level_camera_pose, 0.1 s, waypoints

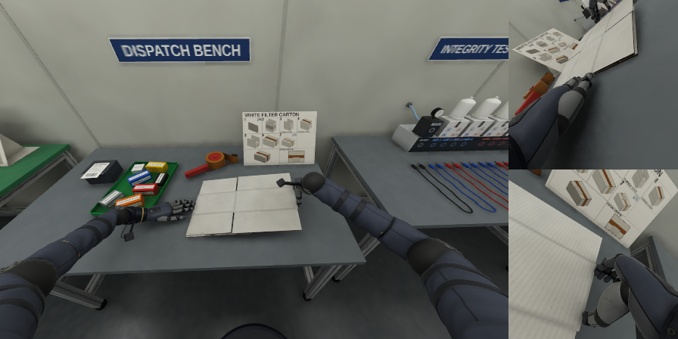R 186 584 483, 1 100 0, 9 0 100, 67, tips 10 7 124, 18 89 125, 4 89 125, -12 89 122, -27 91 109. L -355 694 428, 30 94 16, -82 34 -46, 28, tips 55 -104 74, 23 -142 98, 2 -153 103, -18 -145 98, -40 -120 89. Base. Head 0 41. Camera 1409, 0 66 75, 100 0 0
R546646371501600500509500600067t500500500i500500500m500500500r500500500l500500500 L411673357530594516418534454028t500500500i500500500m500500500r500500500l500500500 B500500500 E500500

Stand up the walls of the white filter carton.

R539631371500600500507500600067t509498500i503499500m500499500 L413674357529595515417533455027i506498498m505503503l501499499 E503499
